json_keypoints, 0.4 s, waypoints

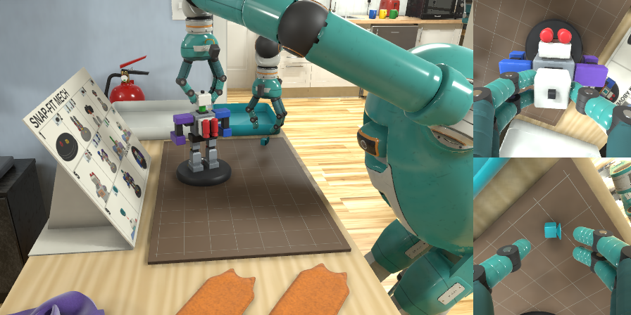R 396 -226 901, 0 0 -100, -85 52 0, 44, tips 0 -31 146, 12 30 146, -12 30 146. L 570 -26 1046, -2 -1 -100, 90 44 -2, 27, tips 0 22 145, 12 -22 146, -12 -22 147. Base. Camera 512 914 1302, -2 -91 -41, -100 2 1
{"right": {"points": [395.9, -226.7, 1020.7, 423.0, -243.1, 900.6, 368.4, -209.7, 900.8], "thumb": [0.0, -31.4, 145.7], "index": [11.5, 29.7, 146.4], "middle": [-11.5, 29.7, 146.4]}, "left": {"points": [572.5, -24.1, 1166.0, 591.7, -15.0, 1045.6, 549.1, -36.1, 1046.6], "thumb": [0.0, 22.5, 144.8], "index": [11.5, -22.0, 146.4], "middle": [-11.5, -22.1, 146.6]}, "base": [0.0, 0.0, 0.000]}

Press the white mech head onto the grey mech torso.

{"right": {"points": [395.8, -226.6, 1020.7, 422.9, -243.1, 900.6, 368.3, -209.6, 900.8], "thumb": [0.0, -31.1, 145.7], "index": [11.5, 29.8, 146.3], "middle": [-11.5, 29.8, 146.3]}, "left": {"points": [572.6, -23.5, 1161.1, 585.2, -17.7, 1040.8, 555.8, -32.3, 1041.5], "thumb": [0.0, -7.9, 130.2], "index": [11.5, 3.0, 136.4], "middle": [-11.5, 2.8, 136.7]}}
